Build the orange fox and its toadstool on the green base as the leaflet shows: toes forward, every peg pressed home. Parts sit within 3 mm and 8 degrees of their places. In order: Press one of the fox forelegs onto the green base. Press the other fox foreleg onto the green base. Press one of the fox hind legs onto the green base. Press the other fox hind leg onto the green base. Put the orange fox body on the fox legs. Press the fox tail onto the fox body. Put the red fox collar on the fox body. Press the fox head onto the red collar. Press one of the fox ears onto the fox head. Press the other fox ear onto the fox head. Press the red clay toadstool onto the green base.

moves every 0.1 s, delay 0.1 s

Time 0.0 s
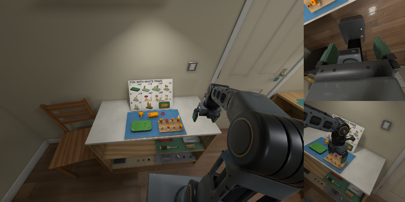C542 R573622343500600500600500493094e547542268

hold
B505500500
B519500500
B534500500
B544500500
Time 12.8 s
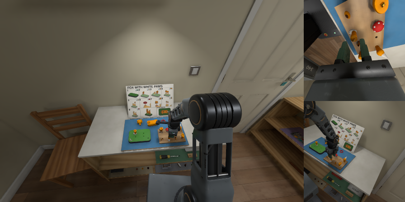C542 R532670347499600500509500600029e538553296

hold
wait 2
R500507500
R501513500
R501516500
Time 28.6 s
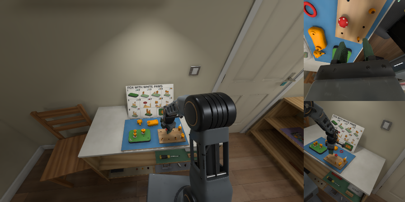C542 R528665354500600501550501414043e535553296

R556504492499538499500
R550507493499535499500
R537511496500526499500
R522514498500515500500
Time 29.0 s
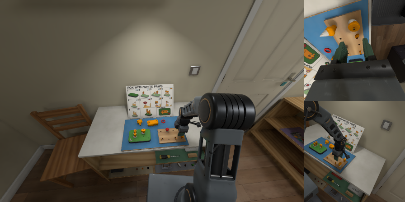C542 R552667351500600500495500400043e546552295

R510510499
R503503500500502499500
R500500500500500499500
hold
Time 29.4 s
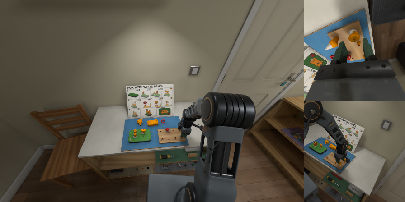C542 R555670350500600500489500401043e548553297

hold
hold
hold
R500507500
R500513500
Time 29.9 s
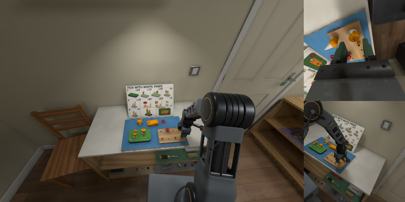C542 R555670351500600500489500401043e548553297

R500515500
R500514500
R500512500
R500509500
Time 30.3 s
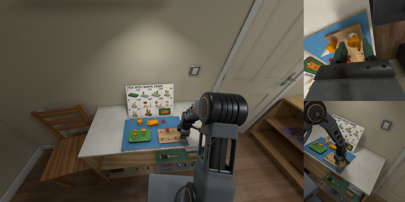C542 R555677350500600500489500401043e548557302

R500505500
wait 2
R500500500500500500460
R500500500500500500460
R500500500500500500460
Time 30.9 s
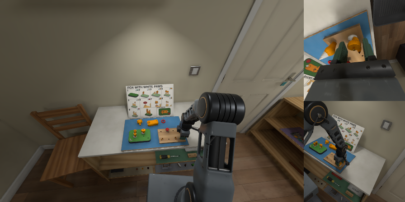C542 R555679350500600500489500401043e548558303

hold
R500500500500500500467
hold
hold
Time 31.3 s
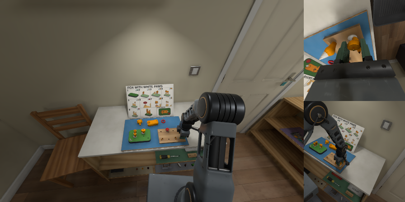C542 R555679350500600500489500401032e548558303

hold
R500487499
R497474499500498500500
R486467500500490500500
R472468501499480500500
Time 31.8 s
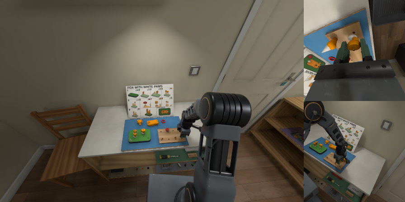C542 R552670350500600500495500400032e546553297

R457477501499469500500
R446487501500462500500
R442493501500460501500
R442495501500459501500
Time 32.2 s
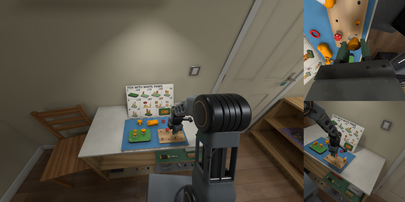C542 R531662351501600500546500411032e538550292

R442496502500458501500
R441497503500458500500
R441497501500459500500
R442498500500459501500
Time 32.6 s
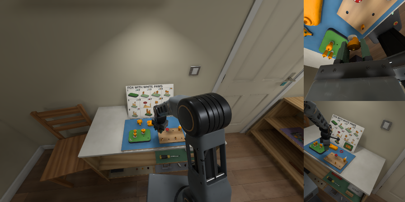C542 R509661352501600500585499448032e530552293

R444502501499461501500
R450507502500465501500
R466515501500475501500
R482523500500486501500
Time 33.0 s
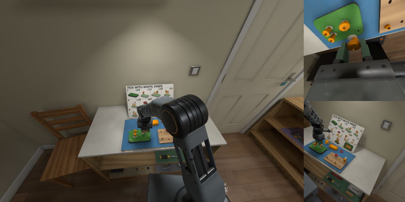C542 R486662352501600500600499500032e520556295

R494527501
R499524501500499500500
R500514500
hold
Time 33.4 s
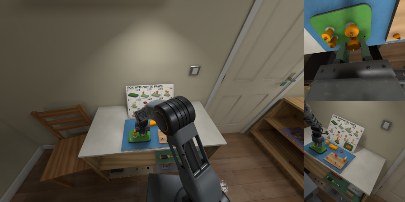C542 R483673352500600500600500508032e514562300

hold
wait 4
R501501501501501500500
R501503501
R500506500501501500500
